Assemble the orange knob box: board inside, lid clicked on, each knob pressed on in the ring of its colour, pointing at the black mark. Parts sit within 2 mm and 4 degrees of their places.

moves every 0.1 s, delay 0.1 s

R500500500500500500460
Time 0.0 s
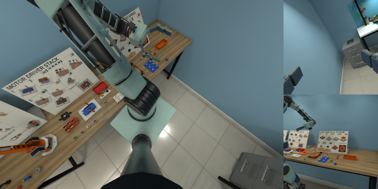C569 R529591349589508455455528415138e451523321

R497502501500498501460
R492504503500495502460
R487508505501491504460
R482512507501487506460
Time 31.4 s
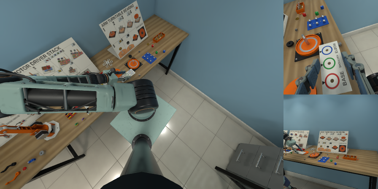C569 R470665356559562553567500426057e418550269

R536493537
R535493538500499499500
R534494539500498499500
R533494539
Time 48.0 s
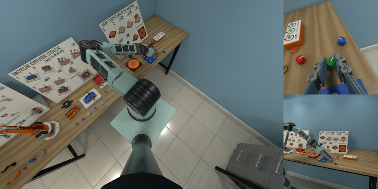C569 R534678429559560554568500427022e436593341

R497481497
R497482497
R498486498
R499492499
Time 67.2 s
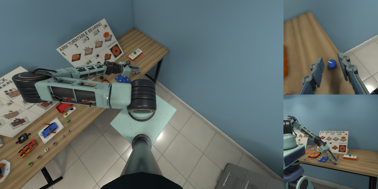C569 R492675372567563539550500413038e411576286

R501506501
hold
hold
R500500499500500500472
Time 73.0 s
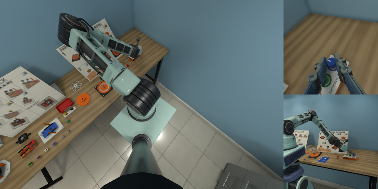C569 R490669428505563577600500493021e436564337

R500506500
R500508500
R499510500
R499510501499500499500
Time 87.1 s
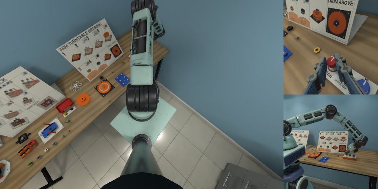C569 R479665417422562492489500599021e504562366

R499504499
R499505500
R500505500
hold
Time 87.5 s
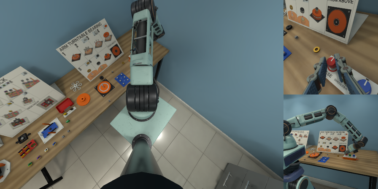C569 R478667417422562492489500599021e503564366

hold
hold
R500503500
R500507500
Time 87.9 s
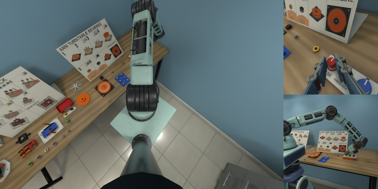C569 R479668417422562492489500599021e504564366

R500508500
R500509500500501500500
hold
hold
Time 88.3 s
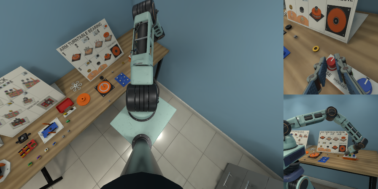C568 R478669418421561492490499599021e504566367

R500506500
R500503500
R500501500
R500498500
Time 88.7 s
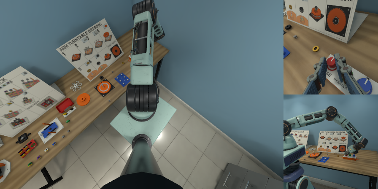C569 R479669417421561492490500600021e504565367

hold
hold
hold
R500501500
R500503500500500500514
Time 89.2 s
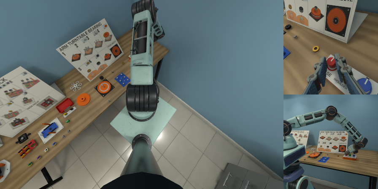C569 R479668417422562492490500600021e504564366

R500502500500500500508
hold
hold
R500499500500500500522
R501492500
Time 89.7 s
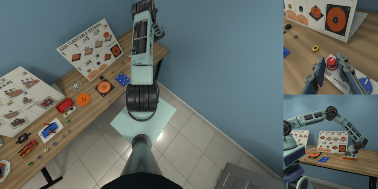C569 R479669417422562492490500600030e504565366

R503483500500500500540
R509475501500500500540
R514472502500500500540
R522471503500500500528
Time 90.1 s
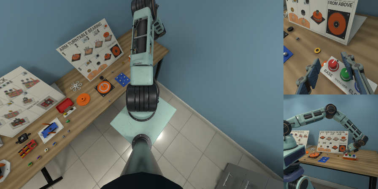C569 R481662417422562493490500600062e504560365

R528472503
R529474503
R526476502
R521481502
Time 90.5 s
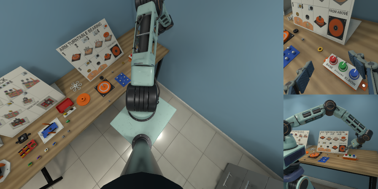C569 R491650419422562493490499600090e509555363

R514488502
R507494501
hold
hold
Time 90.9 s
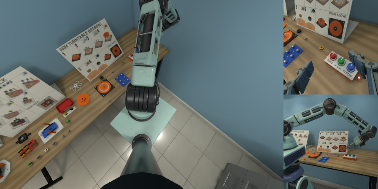C569 R498644419422562493490500600090e513553362

hold
hold
hold
hold
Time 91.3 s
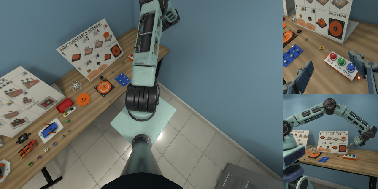C569 R498644419422562493490499600090e513553362

hold
hold
hold
hold
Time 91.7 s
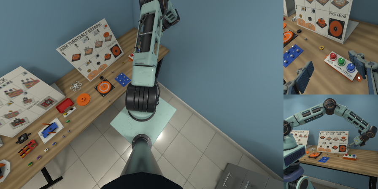C569 R498644419422562493490499600090e513553362

done
